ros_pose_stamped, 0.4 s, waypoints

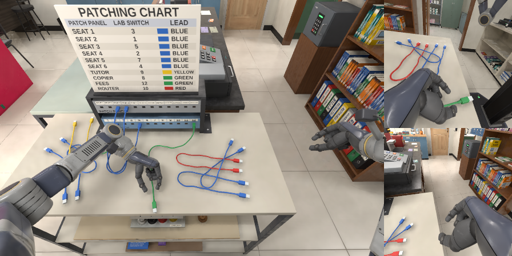R 458 -371 1058, 28 45 -85, 85 -53 0, 15, tips 15 25 124, 15 68 125, 6 43 74, -10 40 66, -22 39 59. L 409 146 862, -69 -15 -71, -21 98 0, 16, tips 14 -25 124, 15 -68 125, 6 -44 74, -10 -40 66, -21 -39 60. Base. Head 0 47. Camera 113 0 1494, 68 0 -73, 0 -100 0
right_pose: {position: {x: 0.4582, y: -0.3714, z: 1.0583}, orientation: {x: -0.841, y: -0.464, z: -0.243, w: 0.134}}
right_gripper: {position: 0.0151}
right_thumb: {thumb_x: 0.0154, thumb_y: 0.0254, thumb_z: 0.1244}
right_index: {index_x: 0.0153, index_y: 0.0679, index_z: 0.1255}
right_middle: {middle_x: 0.0061, middle_y: 0.0430, middle_z: 0.0739}
right_ring: {ring_x: -0.0098, ring_y: 0.0402, ring_z: 0.0658}
right_little: {little_x: -0.0215, little_y: 0.0391, little_z: 0.0592}
left_pose: {position: {x: 0.4090, y: 0.1458, z: 0.8617}, orientation: {x: 0.096, y: -0.919, z: 0.040, w: 0.381}}
left_gripper: {position: 0.0158}
left_thumb: {thumb_x: 0.0144, thumb_y: -0.0250, thumb_z: 0.1243}
left_index: {index_x: 0.0153, index_y: -0.0676, index_z: 0.1250}
left_middle: {middle_x: 0.0062, middle_y: -0.0439, middle_z: 0.0741}
left_ring: {ring_x: -0.0099, ring_y: -0.0400, ring_z: 0.0662}
left_little: {little_x: -0.0211, little_y: -0.0394, little_z: 0.0597}
base: {forward: 0.0000, left: 0.0000, turn_left: 0.000}
head: {pan: -0.001, tilt: 0.820}

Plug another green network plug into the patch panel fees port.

right_pose: {position: {x: 0.4583, y: -0.3714, z: 1.0583}, orientation: {x: -0.841, y: -0.464, z: -0.243, w: 0.134}}
right_thumb: {thumb_x: 0.0155, thumb_y: 0.0253, thumb_z: 0.1244}
right_index: {index_x: 0.0151, index_y: 0.0672, index_z: 0.1251}
right_middle: {middle_x: 0.0061, middle_y: 0.0431, middle_z: 0.0740}
right_ring: {ring_x: -0.0098, ring_y: 0.0401, ring_z: 0.0658}
right_little: {little_x: -0.0213, little_y: 0.0392, little_z: 0.0592}
left_pose: {position: {x: 0.3812, y: 0.1394, z: 0.8498}, orientation: {x: 0.100, y: -0.918, z: 0.041, w: 0.381}}
left_gripper: {position: 0.0153}
left_thumb: {thumb_x: 0.0154, thumb_y: -0.0260, thumb_z: 0.1243}
left_index: {index_x: 0.0149, index_y: -0.0677, index_z: 0.1248}
left_middle: {middle_x: 0.0061, middle_y: -0.0439, middle_z: 0.0741}
left_ring: {ring_x: -0.0099, ring_y: -0.0399, ring_z: 0.0662}
left_little: {little_x: -0.0217, little_y: -0.0395, little_z: 0.0592}
head: {pan: -0.004, tilt: 0.819}
